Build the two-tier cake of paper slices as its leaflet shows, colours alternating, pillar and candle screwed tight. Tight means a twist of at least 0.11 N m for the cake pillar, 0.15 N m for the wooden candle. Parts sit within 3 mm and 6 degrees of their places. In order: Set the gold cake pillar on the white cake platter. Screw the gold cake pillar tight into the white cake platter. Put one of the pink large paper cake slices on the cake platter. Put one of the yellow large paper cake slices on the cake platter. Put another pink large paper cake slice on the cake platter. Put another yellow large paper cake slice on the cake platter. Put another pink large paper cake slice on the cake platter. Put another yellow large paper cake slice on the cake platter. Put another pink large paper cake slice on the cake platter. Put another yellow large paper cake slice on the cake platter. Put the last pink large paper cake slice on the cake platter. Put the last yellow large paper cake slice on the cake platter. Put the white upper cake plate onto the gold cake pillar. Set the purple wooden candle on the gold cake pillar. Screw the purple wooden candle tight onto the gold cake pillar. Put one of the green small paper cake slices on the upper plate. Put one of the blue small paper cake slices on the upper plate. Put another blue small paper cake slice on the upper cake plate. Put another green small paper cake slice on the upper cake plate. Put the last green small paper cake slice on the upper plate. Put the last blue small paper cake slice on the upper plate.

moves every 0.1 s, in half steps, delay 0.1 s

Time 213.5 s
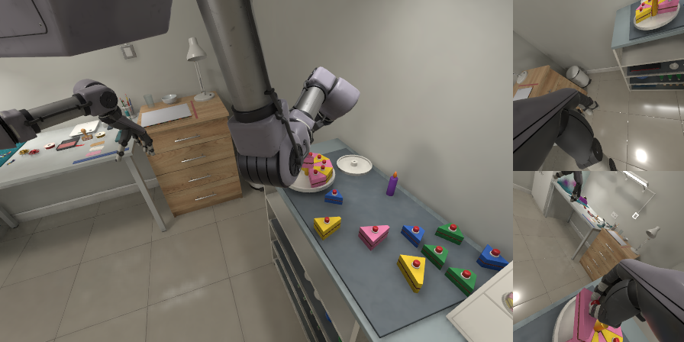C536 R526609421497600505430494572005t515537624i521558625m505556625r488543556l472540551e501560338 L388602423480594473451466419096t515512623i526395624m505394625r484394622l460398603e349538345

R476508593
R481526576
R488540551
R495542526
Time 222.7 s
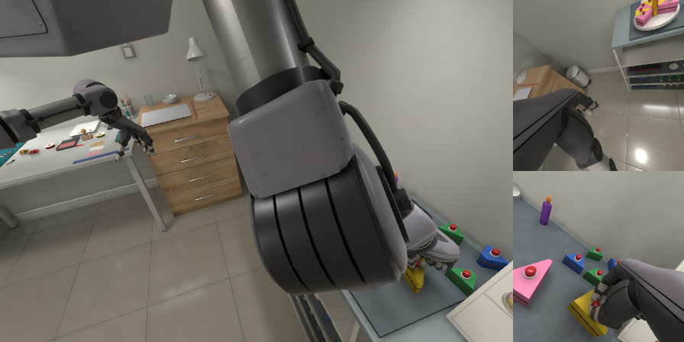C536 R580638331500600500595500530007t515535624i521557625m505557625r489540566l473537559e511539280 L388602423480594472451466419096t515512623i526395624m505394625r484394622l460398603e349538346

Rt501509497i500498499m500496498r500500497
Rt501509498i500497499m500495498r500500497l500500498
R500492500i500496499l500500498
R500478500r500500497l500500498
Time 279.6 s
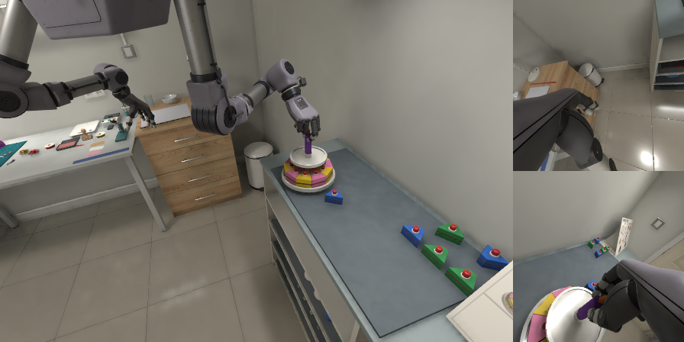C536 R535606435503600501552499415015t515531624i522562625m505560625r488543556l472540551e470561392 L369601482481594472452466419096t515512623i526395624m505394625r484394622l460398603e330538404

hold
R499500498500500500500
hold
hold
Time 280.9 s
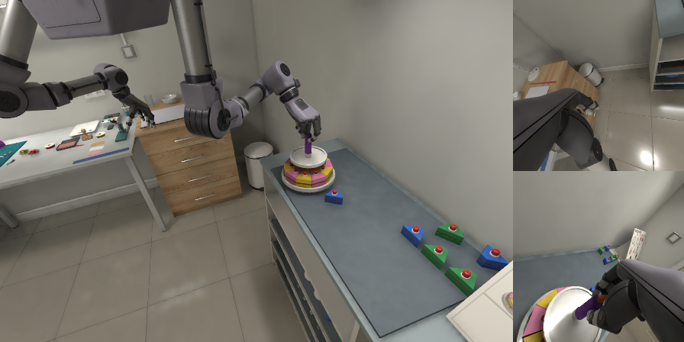C536 R535606434502600501575499434020t515528624i522564625m505562625r488543556l472540551e466561387 L369602482481594472452466419096t515512623i526395624m505394625r484394622l460398603e330538404

R502498501500394500500i500504500r500498506l501498505
R502496501502394501500t500498500r500497507l501498506
R499496502502394501500r500499506l500499505
R499496502502394499500r500500504l500499503
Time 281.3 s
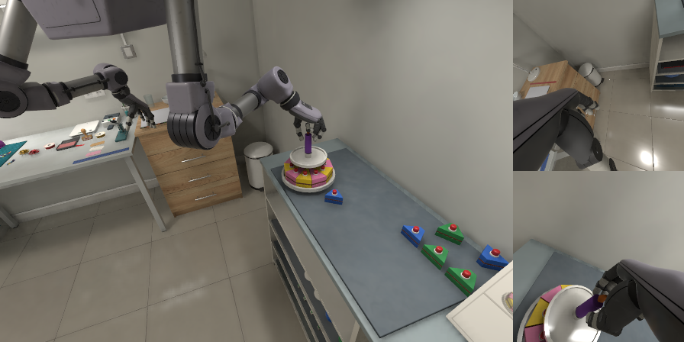C536 R535606434499600500600501507028t515525624i522568625m505568625r489540562l473538556e463557368 L369601482481594472452466419096t515512623i526395624m505394625r484394622l460398603e330538404

R499496502502394499500r500500503l500500502
R499496502500392500500
R499496502502394501500l500500501
R499496502504392501500
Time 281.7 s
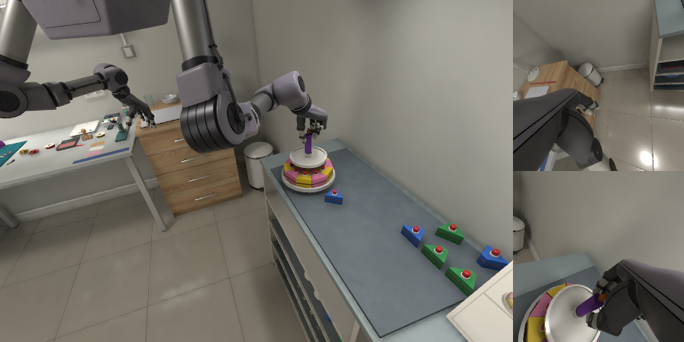C536 R535606434500600498565501576028t515525624i522568625m505568625r489540566l473538559e478548347 L369602482481594472452466419096t515512623i526395624m505394625r484394622l460398603e330538404

R500496500502394501500
R499496502502394501500
R499496502501394502500
R502496501501396502500
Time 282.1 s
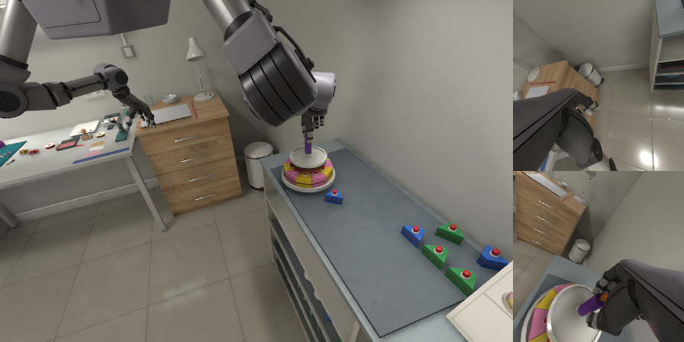C536 R535606433501600498492502600028t515525624i522568625m505568625r489540566l473538559e507532339 L369602482481594472452466419096t515512623i526395624m505394625r484394622l460398603e330538404

R501496502503394503500
R499496504503394505500
R499494504501394502500
R499494504501396502500
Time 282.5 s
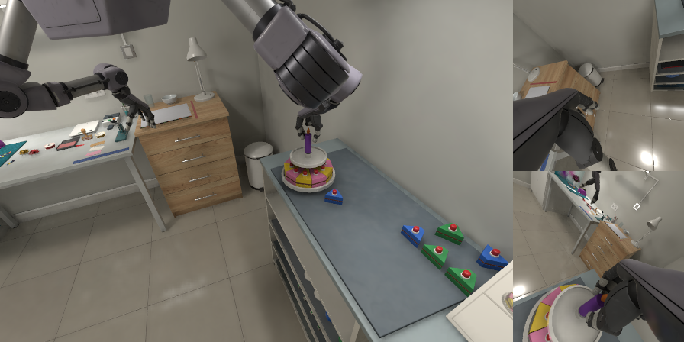C536 R535606433501600499424501565029t515525624i522568625m505569625r489540566l473538559e521531350 L369602482481594472452466419096t515512623i526395624m505394625r484394622l460398603e330538404

R499498504501402502500
R499498504499418502500
R499498502498442499500
R499500502500462500500
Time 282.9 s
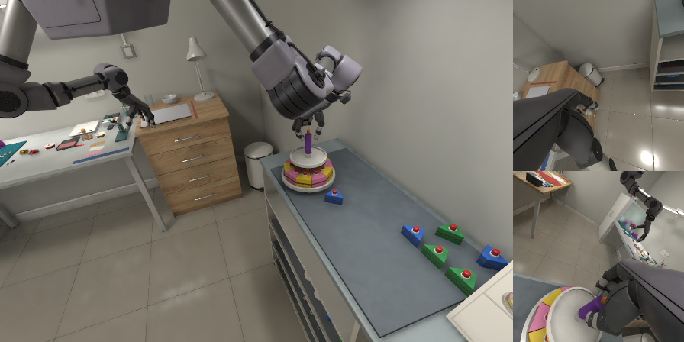C536 R535605434500600500400500504029t515525624i522568625m505569625r489540566l473538559e517544369 L369601482481594472452466419096t515512623i526395624m505394625r484394622l460398603e330538404

R499500502500480500500
hold
hold
hold
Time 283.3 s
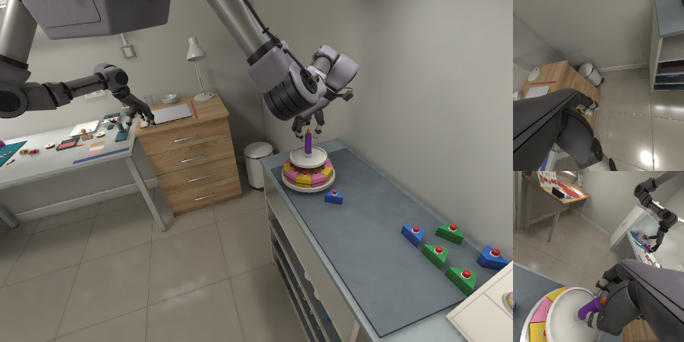C536 R535605434500600500400500492029t515525624i522568625m505569625r489540566l473538559e515547375 L369602482481594472452466419096t515512623i526395624m505394625r484394622l460398603e330538404

R499500502500502500500t500504500i500497500m500497500
R499500502500504500500t500505500i500496500m500495500
Rt500505500i500496500m500495500
R501500498500502500500t500505500i500496500m500495500
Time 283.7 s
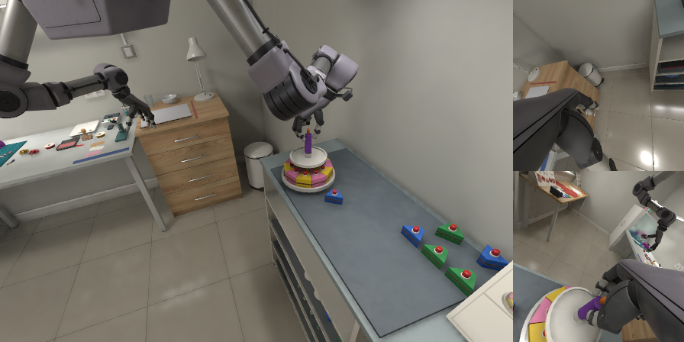C536 R535605434500600500400500494022t515528624i522565625m505565625r489540566l473538559e515547375 L369602482481594472452466419096t515512623i526395624m505394625r484394622l460398603e330538404

R501500498500506500500t500504500i500496500m500495500
R500500500500512500500t500499500i500495500m500500499
R498502499500532500500i500495500m500500499
R498502499500556500500t500506498i500499499m500496498
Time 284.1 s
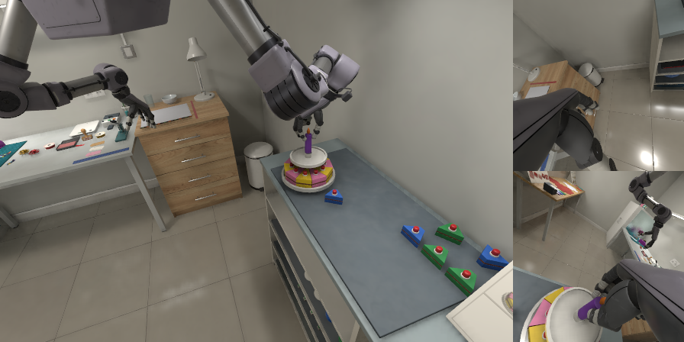C536 R535606434500600499400500502018t515529625i522561626m505564625r489540566l473538559e516546373 L369601482481594472452466419096t515512623i526395624m505394625r484394622l460398603e330538404

R501500498502582501500t501515496i500497498m500493498r500501498l500500498
R500500500502602499500t502519494i500494497m500490497r500500497
R500500500502608499500i499492498l500500497
R499500502502612501500m500489496r500500497
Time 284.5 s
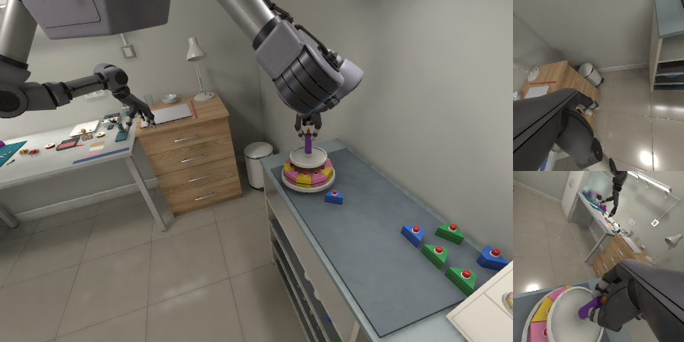C536 R535606434501600499421501562015t515533624i522561625m505564625r489540563l473538558e520536356 L369602482481594472452466419096t515512623i526395624m505394625r484394622l460398603e330538404

R499500502502608501500t501515496r500500497l500500498
R499500502502606499500i499491497l500500498
R499500502503602497500m500489496r500500497l500500498
R501500502501604496500
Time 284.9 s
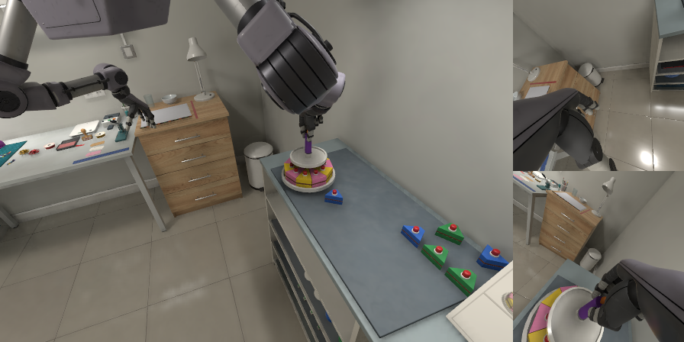C536 R534606434499600499490501599014t515533624i522561625m505563625r489540560l473538555e514528341 L369602482481594472452466419096t515512623i526395624m505394625r484394622l460398603e330538404

R502500501501608498500t501516495i499492497r500501497l500501498
R502502501501612498500
R504502501499610498500
R504500501499610498500r500501499l500501498
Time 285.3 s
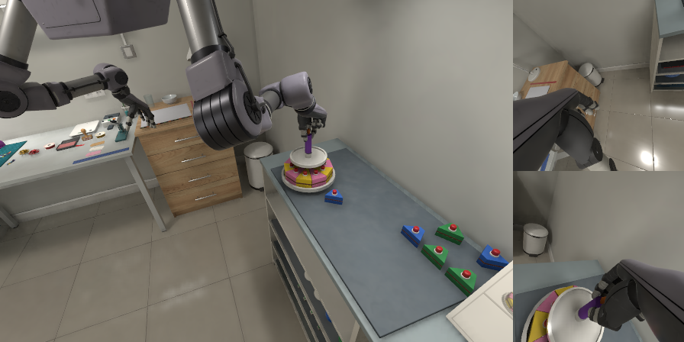C536 R534606435498600500566501576014t515532624i522561625m505563625r488541557l473538553e486543343 L369601482481594472452466419096t515512623i526395624m505394625r484394622l460398603e330538404

R502500499499610498500
R502502499497612497500
R502502499497612497500
R502502499498610499500
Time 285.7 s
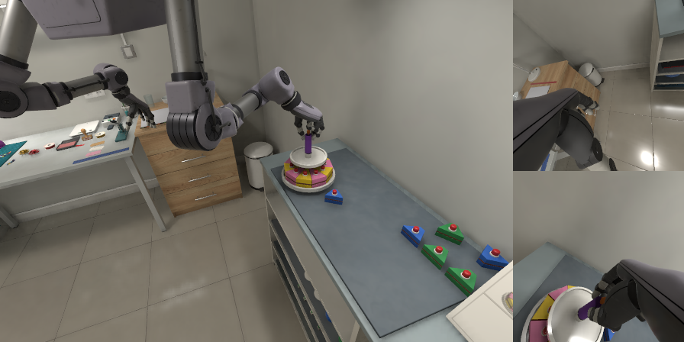C536 R535606435499600501600501502014t516532624i522560625m505563625r488542556l472539551e464556364 L369601482481594472452466419096t515512623i526395624m505394625r484394622l460398603e330538404

R502502499498608499500
R501500498498608499500
R501500498498592501500
R501502496498568501500
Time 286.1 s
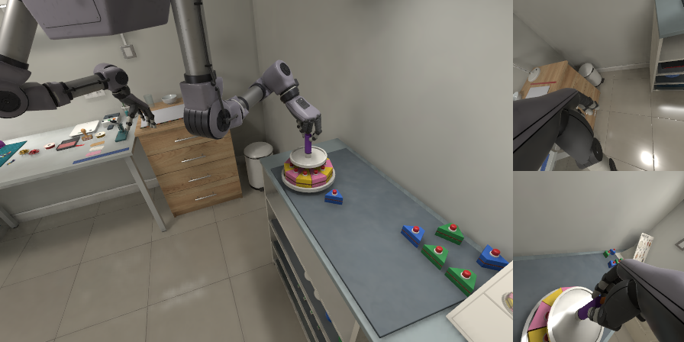C536 R536606435501600501570500429014t515532624i522560625m505563626r488542556l472539551e466561386 L369602482481594472452466419096t515512623i526395624m505394625r484394622l460398603e330538404

R499500498498540501500
R499500498498514501500t501515495i500494498r500501499l500501499
Rt500512496i500496499m500491496
Rt500514496i500495499m500490496l500501500
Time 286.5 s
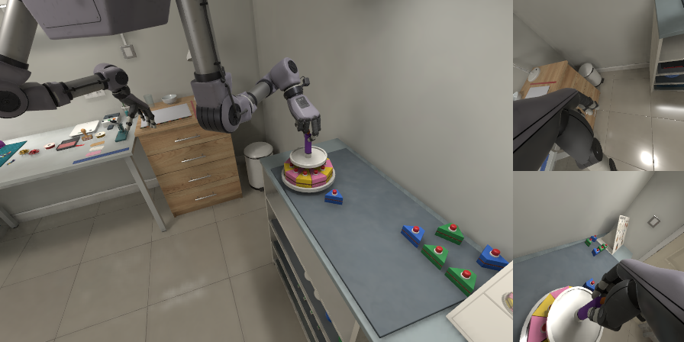C536 R536606435500600500550500413014t515532624i522560625m505562626r488542556l472540551e472561393 L369602482481594472452466419096t515512623i526395624m505394625r484394622l460398603e330538404

R498500499500500500500t501516495i500494498m500490495
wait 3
Rt500515495m500490496
R499500498500496500500t500507498i500497499m500495498
R499500498500494500500t500499500i500501500m500499500
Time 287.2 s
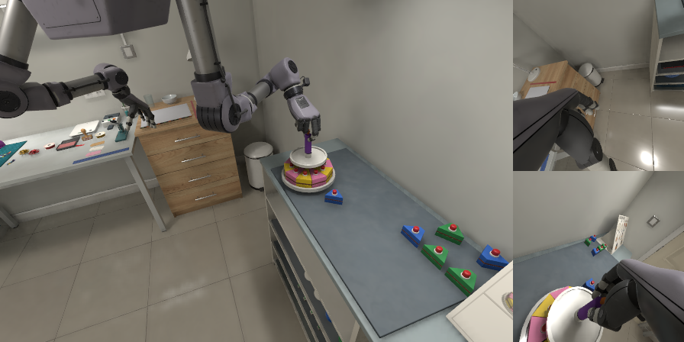C536 R536606435501600500550499413014t515532624i522560625m505562625r488543555l472540551e472561394 L369602482481594472452466419096t515512623i526395624m505394625r484394622l460398603e330538404

R498500499499492502500m500501500
R498500499499488502500i500501500m500501500
R498500499502468501500t499500500i500501500m500501500
R498500499502442501500t500499500i500501500m500502500
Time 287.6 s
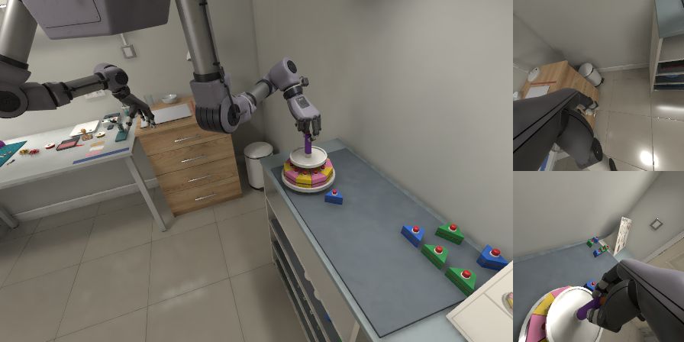C536 R536606435500600499554500416018t516530625i522562625m505564626r488543555l472540551e471561393 L369602482481594472452466419096t515512623i526395624m505394625r484394622l460398603e330538404

R498502499500418500500t500495500i500505500m500505500r500500501l500500501
R498500499501402498500t500494500i501506500r500499505l500499504
R498498499501394498500t499496500m500503500l501497506
R500498500502392501500t499499500r500499505l501498506
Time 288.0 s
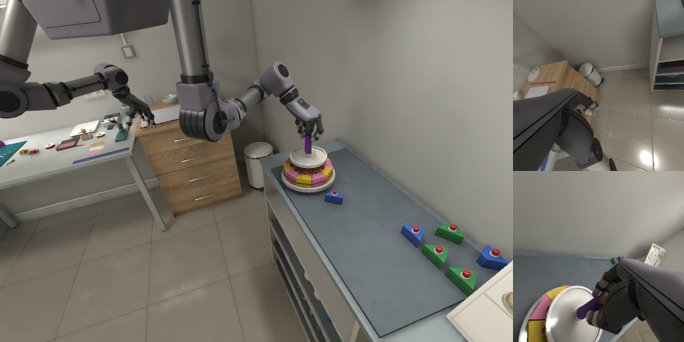C536 R535606435500600499591500458026t516526625i522566625m505568626r488543557l472540552e463560380 L369602482481594472452466419096t515512623i526395624m505394625r484394622l460398603e330538404

R500498500502394501500t500501500r500499505
R501498498502394499500r500499505l500500503
R501498498502394499500r500499504
R501498498502394501500r500499502
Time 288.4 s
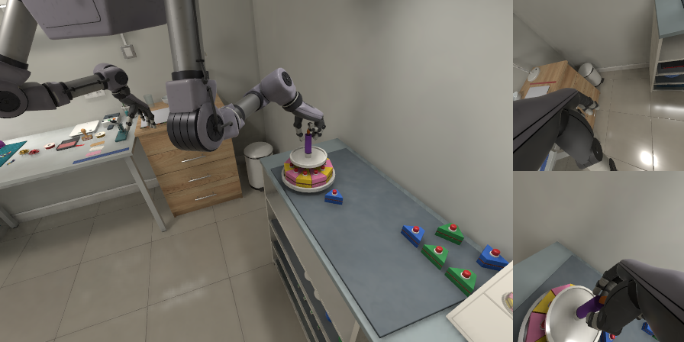C536 R535606435500600499594501535029t515525625i522569625m505569626r489541564l473538558e467554358 L369602482481594472452466419096t515512623i526395624m505394625r484394622l460398603e330538404

R500498500504394501500
R500496500504394501500
R502496501501394502500
R502498501501396502500
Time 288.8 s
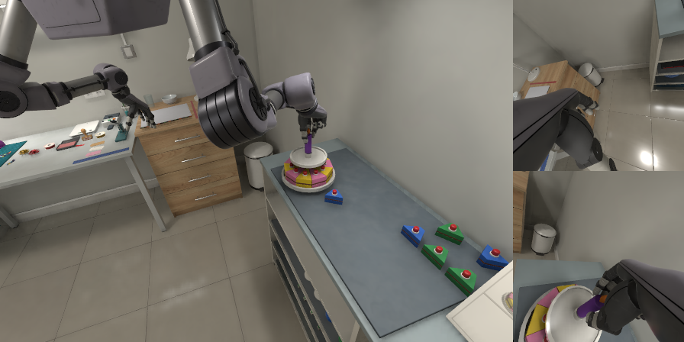C536 R535606434501600499539501592029t515525625i522569625m505569626r489540566l473538560e492540340 L369602482481594472452466419096t515512623i526395624m505394625r484394622l460398603e330538404

R502498501501396502500
R502498501501396502500
R501496502501396502500
R501496502501396502500
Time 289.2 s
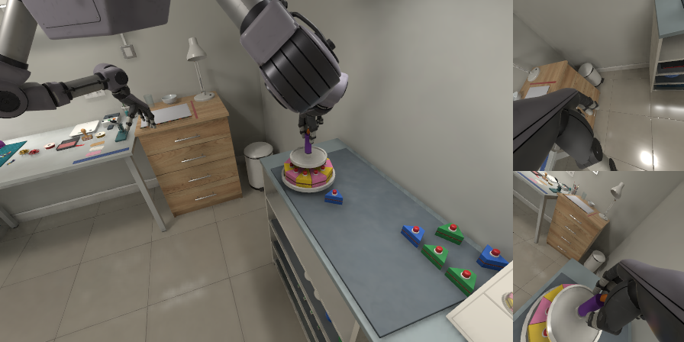C536 R535606434501600499463502593029t515525625i522569625m505569626r489540566l473538560e517528343 L369602482481594472452466419096t515512623i526395624m505394625r484394622l460398603e330538404

R501496502501392502500
R499496504499396504500
R499498504499404502500
R501498502499418502500
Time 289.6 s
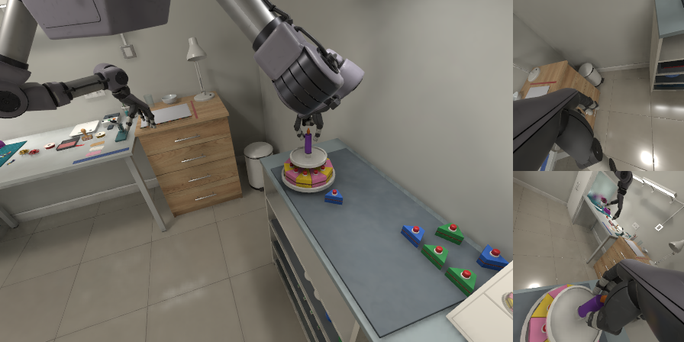C536 R535606434501600500408501539029t515525625i522569625m505569626r489540566l473538560e520538360 L369602482481594472452466419096t515512623i526395624m505394625r484394622l460398603e330538404

R500498500498440501500
R499498502498464499500
R499498502498482499500
hold
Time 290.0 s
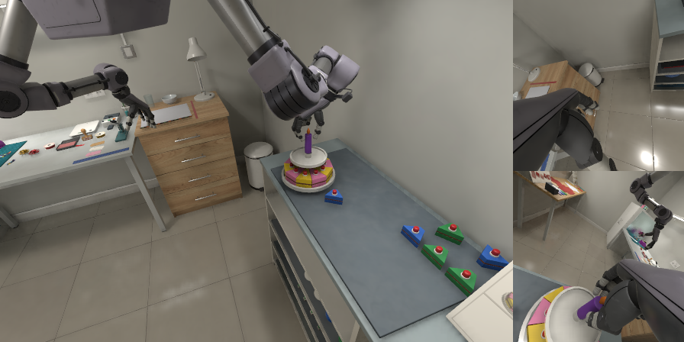C536 R535606434500600501400500495029t515525625i522569625m505569626r489540566l473538560e515546374 L369601482481594472452466419096t515512623i526395624m505394625r484394622l460398603e330538404

R502500501
hold
Rt500503500i500499501m500498500
R500500500500502500500t500506500i500496501m500494500
Rt500506500i500495500
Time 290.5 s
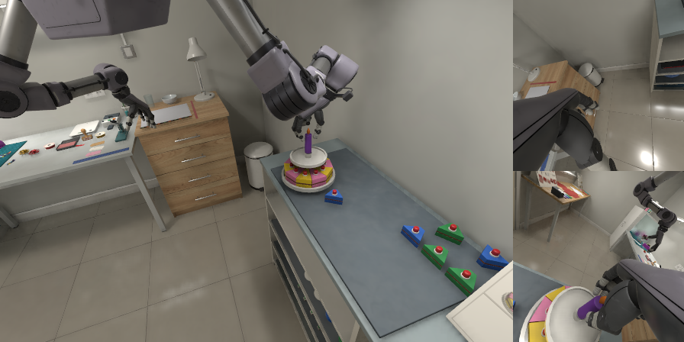C536 R535606434500600500400500492028t515526625i522569625m505568626r489540566l473538560e515547375 L369602482481594472452466419096t515512623i526395624m505394625r484394622l460398603e330538404

R500500500500502500500t500505500i499493500m500494500
R500500500500504500500t500505500i499493500m500494500
R500500500500506500500t500500499i499494499m500499499
R500500500500510500500t500506498i500497498m500497498
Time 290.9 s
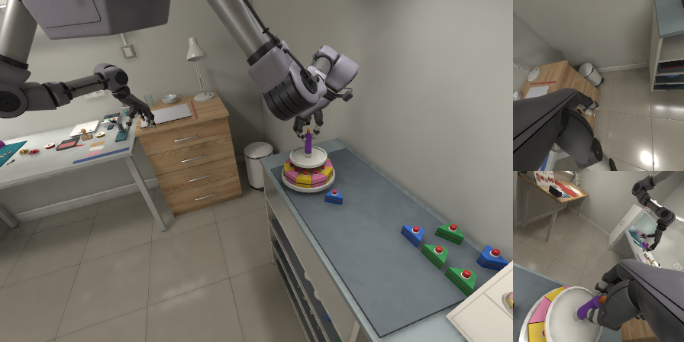C536 R535606434500600500400500494017t515530625i522563626m505563626r489540566l473538560e515547375 L369602482481594472452466419096t515512623i526395624m505394625r484394622l460398603e330538404

R500500500500532500500t501513496i500495498m500494497r500500498l500500498
R500500500501558498500t502518495i499493498m500492497r500500497
R500500500501582498500t502515496i499494498m500493498l500500497
R500500500502602501500t502515495i499492497m500492497r500500497
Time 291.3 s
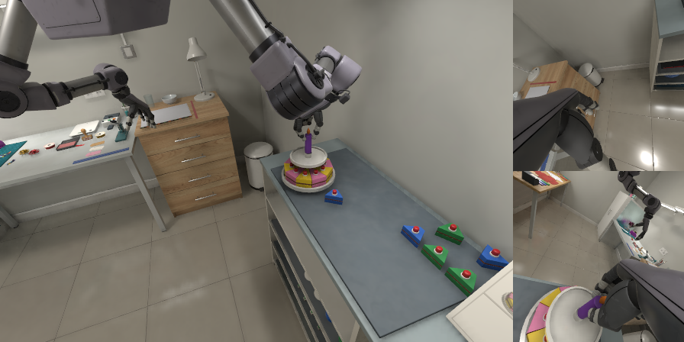C536 R535606434500600499402501518016t515532624i522562626m505562625r489540564l473538558e517543367 L369602482481594472452466419096t515512623i526395624m505394625r484394622l460398603e330538404

R500500500502608501500t502517495i499491497r500500497l500500498
R500500500502608499500t502518494m500491496l500500498
R498502499502608499500r500500497l500500498
R500502500502606499500l500500498
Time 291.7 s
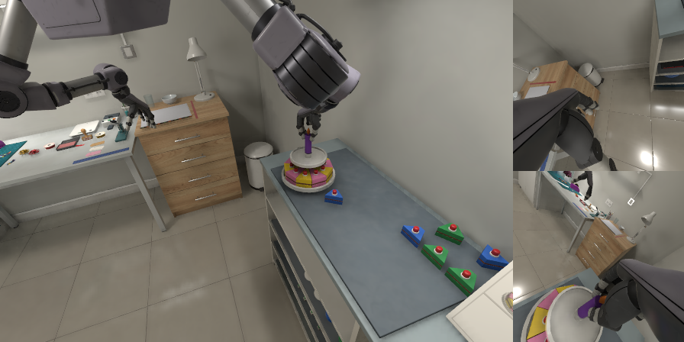C536 R535606434500600498444502583015t515532624i522562625m505562625r489540561l473538556e520529347 L369602482481594472452466419096t515512623i526395624m505394625r484394622l460398603e330538404

R499500502502604499500
R499500502502604499500r500501498l500501498
R499500502503606497500
R499500502501610496500
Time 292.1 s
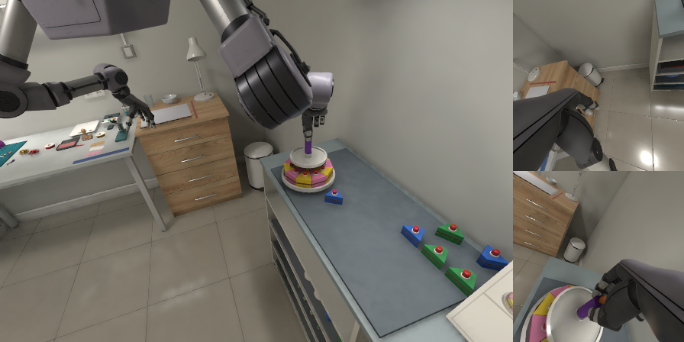C536 R535606434499600499519501598015t515532624i522562625m505562625r489540558l473538553e502535339 L369602482481594472452466419096t515512623i526395624m505394625r484394622l460398603e330538404

R501500502499612498500r500501499l500501498
R501500502499610498500
R502500501499612498500
R502500501499612498500m500492497r500501499l500501500
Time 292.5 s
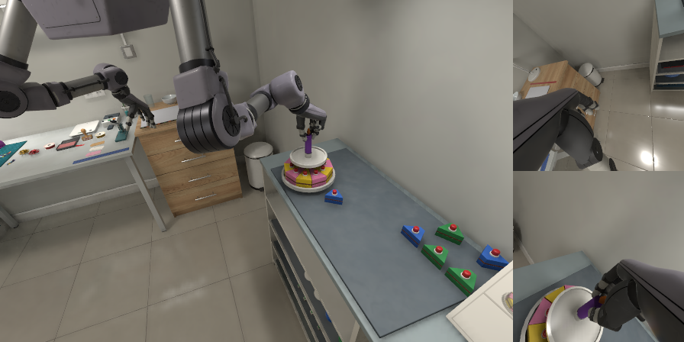C536 R535606435499600501585501553015t515532624i522562625m505562625r488542557l472539551e473550352 L369601482481594472452466419096t515512623i526395624m505394625r484394622l460398603e330538404

R502500501496612499500
R502500501496610499500
R502500499498610499500
R502500499498610499500
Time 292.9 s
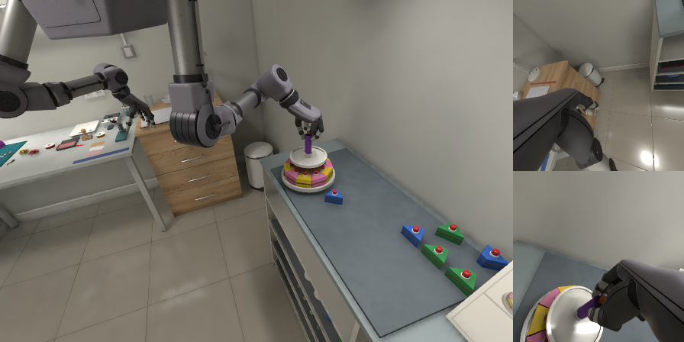C536 R535606435499600501596501472015t515532624i522562625m505562625r488543556l472540551e463559375 L369601482481594472452466419096t515512623i526395624m505394625r484394622l460398603e330538404

R502500499496592499500
R501500498496570501500
R501500498498544501500
hold
